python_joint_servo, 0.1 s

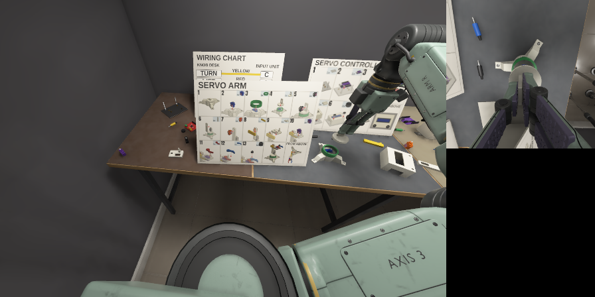R joints 79 107 -79 73 -76 105 87, 671 -374 144, 0 0 -100, -100 -2 0, 5. Torso joints 575. Base. Camera 234 8 482, 66 7 -75, 10 -99 0
arm.servo_j([1.372, 1.870, -1.372, 1.274, -1.329, 1.839, 1.515])
arm.gripper.move(0.005)
torso.move(0.575)
base.move(0.000, 0.000, 0.000)

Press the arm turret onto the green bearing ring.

arm.servo_j([1.392, 1.838, -1.406, 1.327, -1.343, 1.788, 1.561])
arm.gripper.move(0.000)
